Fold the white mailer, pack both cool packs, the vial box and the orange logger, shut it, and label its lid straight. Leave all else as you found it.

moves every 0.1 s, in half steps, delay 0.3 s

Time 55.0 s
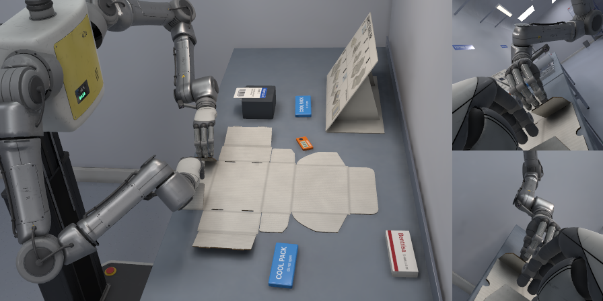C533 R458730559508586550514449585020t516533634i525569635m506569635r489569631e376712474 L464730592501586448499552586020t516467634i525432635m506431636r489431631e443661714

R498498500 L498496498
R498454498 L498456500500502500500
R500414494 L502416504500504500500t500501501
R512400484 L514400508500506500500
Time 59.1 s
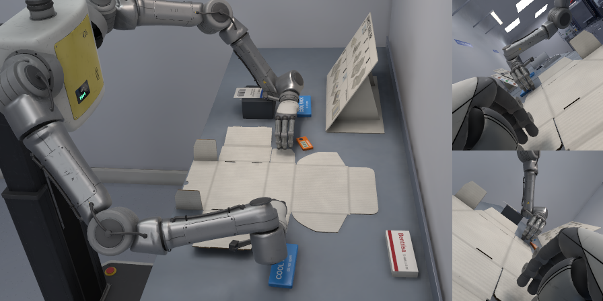C533 R511739519508586551514449585018t516534634i525569635m506569635r489569631e422696475 L527739613492586449514552584018t516466634i525432635m506431636r489431631e477651680

R502482510 L496482490
R500472512 L496470488t501495499
R500462516t501506499 L494460486t501493499
R498456518t502509498 L492456482t502491498
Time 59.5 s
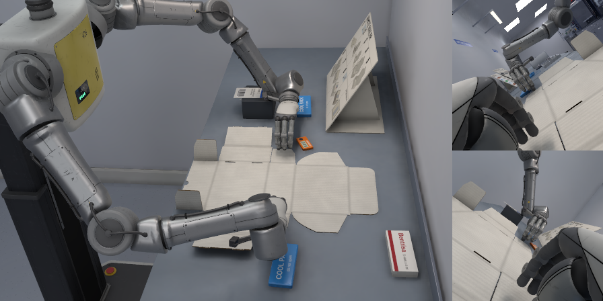C533 R512738521508586550514449585025t515528635i525569635m506569635r489569631e422696475 L526738611492586449514551585025t515473635i525432635m506431636r489431631e477649681

R500456522t502512497 L490456478t502488498
R501462528t503515497 L493460472t502487498e510476492
R503468530t503516497 L493468470t503486498
R501476530t503517497 L493474470t503485497
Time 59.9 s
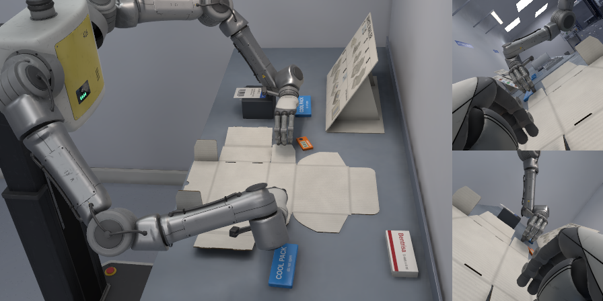C533 R512731523508586550514450585030t514523636i525569635m506569635r489569631e421695474 L526731609493586449514551585028t514475635i525432635m506431636r489431631e478644683

R501486526t503516497 L493486474t503486497
R500492518t502512497 L492492484
R496480492t499497501 L500480512t499504501
R491474468t499492502 L501474534t499508502
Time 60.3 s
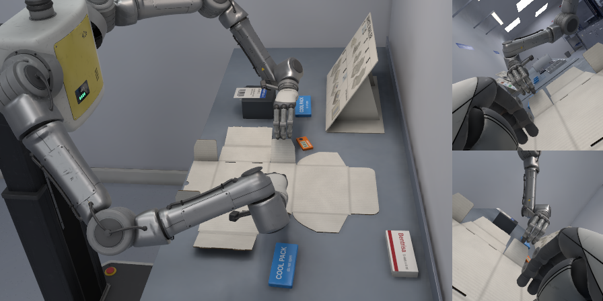C533 R513724527508587549514450586021t515531634i525569635m506569635r489569631e422694473 L526723605493586450514551585020t516467634i525432635m506431636r489431631e478638683

R487504446 L503504552
R487542440t499496501 L507542560t499504501
R491562454 L507564544
R497560474 L505562524
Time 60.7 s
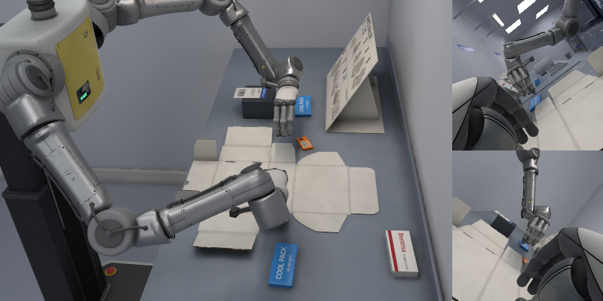C533 R513721527508586550514449585016t516537633i525569635m506569635r489569631e422694472 L526721606492586449514552584016t516464633i525432635m506431636r489431631e478636685

R496536490 L500536508
R496510498 L496510504
L494498500
hold
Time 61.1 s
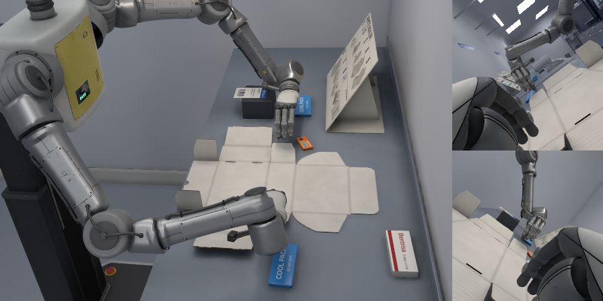C533 R511732517508586551514448585020t516533634i525569635m506569635r489569631e421695472 L527731615492585448514552584020t516467634i525432635m506431636r489431631e477645684

hold
hold
hold
L498496498
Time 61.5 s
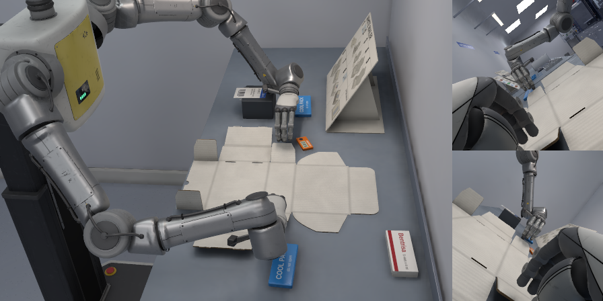C533 R511733517508586551514449585020t516533634i525569635m506569635r489569631e421695472 L527733616492585449514552584020t516467634i525432635m506431636r489431631e477647684

hold
hold
hold
R500514502 L498512498e506516482
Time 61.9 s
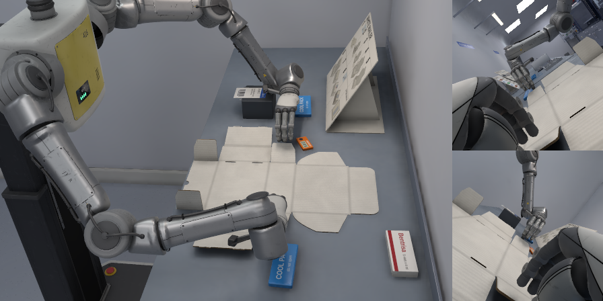C533 R511733517508586551514449585020t516533634i525569635m506569635r489569631e421695472 L527733616492586449514552584020t516467634i525432635m506431636r489431631e477647684

R502526506 L498526494e507526474
R502526510 L498526488
R500514512 L496512484
R500492516 L494492484
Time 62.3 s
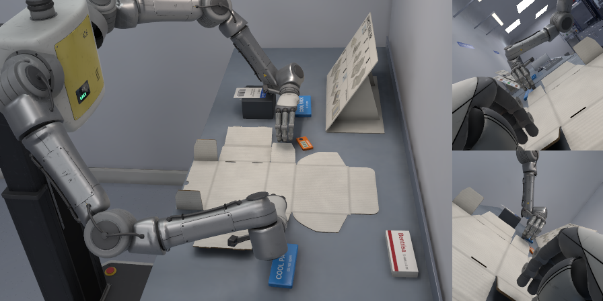C533 R511734517508586551514449585020t516533634i525569635m506569635r489569631e421695473 L527734615492585449514552584020t516467634i525432635m506431636r489431631e477647683

R500472518 L492470482
R499452528 L493450474
R503442538 L491440462
R507444554e514492504 L489442446
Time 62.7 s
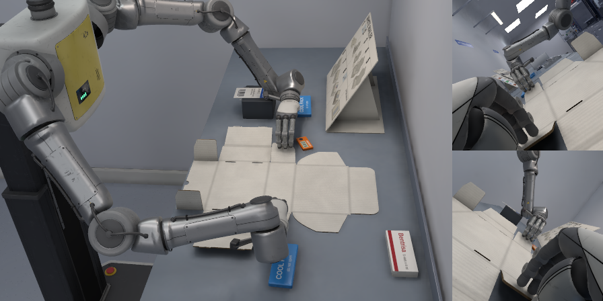C533 R512737520508586551514449585020t516533634i525569635m506569635r489569631e422696475 L527737612492585449514552584020t516467634i525432635m506431636r489431631e477650680

R509456568 L485454434
R510476576 L486476424
R510496578 L486498422e517504460
R508518574 L486518424t500498499
